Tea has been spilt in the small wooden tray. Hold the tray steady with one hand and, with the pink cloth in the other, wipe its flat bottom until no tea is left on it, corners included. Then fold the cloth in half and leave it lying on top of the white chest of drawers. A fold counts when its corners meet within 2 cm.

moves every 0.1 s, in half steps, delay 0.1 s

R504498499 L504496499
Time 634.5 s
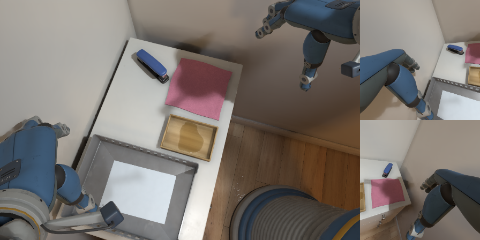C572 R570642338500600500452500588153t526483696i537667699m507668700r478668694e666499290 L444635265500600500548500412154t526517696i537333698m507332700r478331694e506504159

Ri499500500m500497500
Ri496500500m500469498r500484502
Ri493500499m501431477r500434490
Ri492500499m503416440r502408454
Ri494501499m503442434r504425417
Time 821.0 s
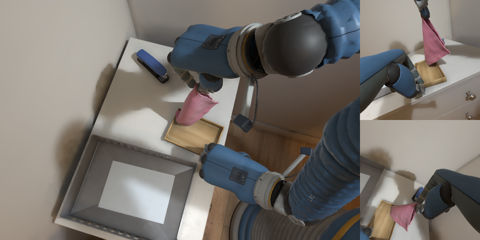C572 R512645319507599508418501557000t527563697i531588698m511572602r482569591e641550315 L528698283488595530593522469000t527438698i531412700m511428602r481431590e555540263

hold
hold
hold
hold
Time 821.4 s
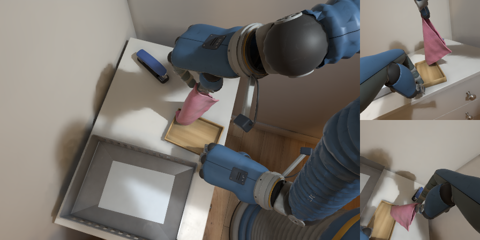C572 R512645319506599509418500557000t527563697i531588698m511572602r482569591e641550315 L528698283488595530593522469000t527438698i531412700m511428602r481431590e555540263

R490500491
R477504485
R468508478
R465508475500498500500e458532475
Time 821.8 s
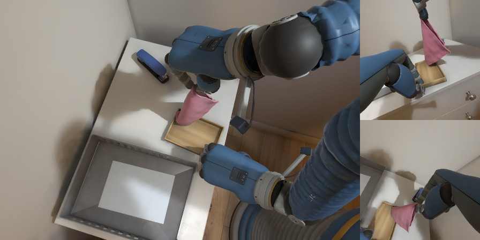C572 R510645318507599508418501557000t527563697i531588698m511572602r482569591e640550314 L528698283488595530593522469000t527438698i531412700m511428602r481431590e555540263

R465506471499496503500e465534481
R465504466497494503500e467534483
R467500464496492506500e476532488
R467496459494490507500
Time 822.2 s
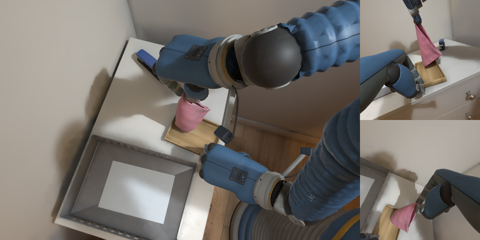C572 R503647314507600507417502555000t527563697i531588698m511572602r482569591e634554311 L528698283488595530593522469000t527438698i531412700m511428602r481431590e555540263

R469496454492488507500
R469494454492486507500
R469494454490486508500
R471494458492486507500
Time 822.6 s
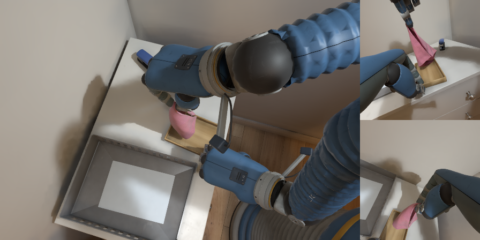C572 R497647307504600504413501550000t527563697i531588698m511572602r482569591e631557309 L528698283488595530593522469000t527438698i531412700m511428602r481431590e555540263

R481494469
R492496484497496503500
hold
R504496499
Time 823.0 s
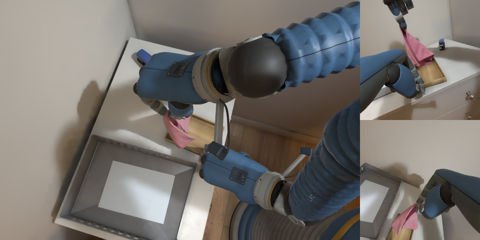C572 R493647302501600501411501545000t527563697i531588698m511572602r482569591e630558308 L528698283488595530593522469000t527438698i531412700m511428602r481431590e555540263

hold
hold
hold
hold
